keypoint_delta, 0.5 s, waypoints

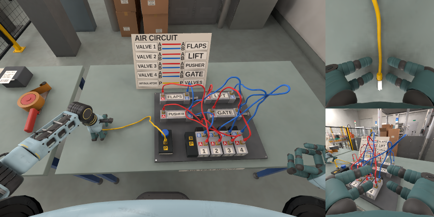R 425 483 164, -45 10 89, 89 1 45, 26, tips 19 -21 109, 19 21 109, -19 21 109, -19 -21 109. L -305 725 333, 8 99 9, 5 9 -99, 26, tips 19 21 109, 19 -21 109, -19 -21 109, -19 20 107. Base. Head 0 57. Camera 1540, 0 84 54, 100 0 0

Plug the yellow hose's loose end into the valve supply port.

R500500501504500502495500498i500499500m500500500r500500500 L500506501500499511501501487t500498501i500503500m500502501r500499503 B500500500 E499500
